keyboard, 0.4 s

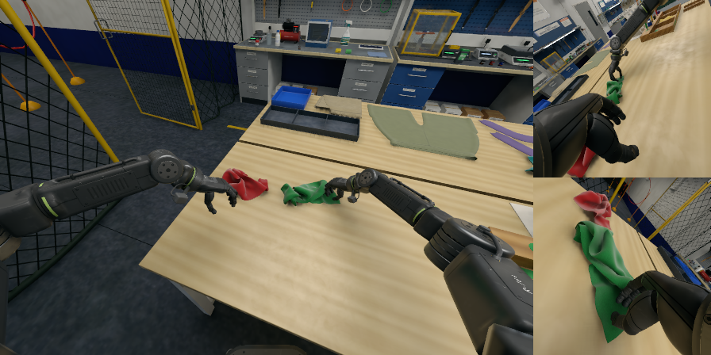R 268 624 510, -4 100 4, -62 -5 78, 16, tips 13 27 102, 17 54 105, 3 57 104, -11 54 102, -23 56 91. L -127 468 343, 9 99 -15, -87 0 -49, 44, tips 12 -11 104, 17 -68 105, 4 -67 105, -11 -68 102, -23 -69 92. Base. Head 0 45. Camera 635, 0 71 71, 100 0 0

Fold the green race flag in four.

R> f1 w1 z7 thumb -1 -3 2 index 0 0 1 middle 0 1 1
